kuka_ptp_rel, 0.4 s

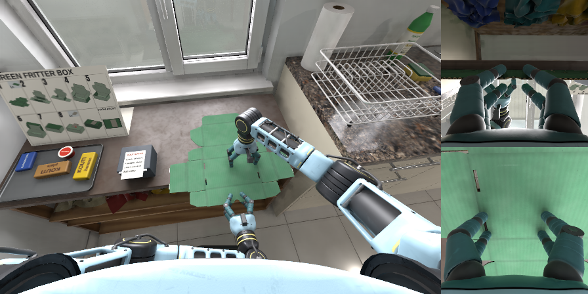R joints 45 15 -60 69 47 -90 -54, 487 -92 758, -8 -1 -100, -13 99 0, 84, tips 19 -50 132, 19 50 132, -19 50 131, -19 -50 131. L joints 13 -2 -97 73 -54 -94 19, 325 -60 748, 93 13 -34, -14 99 0, 26, tips 19 21 131, 19 -21 131, -19 -21 131, -19 21 131. Torso joints 711. Base. Head 0 56. Camera 121 0 1399, 56 0 -83, 0 -100 0

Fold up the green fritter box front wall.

R: PTP_REL {A1 0.06, A2 -0.10, A3 0.01, A4 -0.26, A5 0.03, A6 0.05, A7 -0.12}
R: GRIP(84.1)
R: SET_middle({middle_x 0.0, middle_y 0.9, middle_z 0.0})
L: PTP_REL {A1 1.91, A2 2.46, A3 1.77, A4 9.62, A5 0.66, A6 -2.51, A7 -6.87}
L: GRIP(24.6)
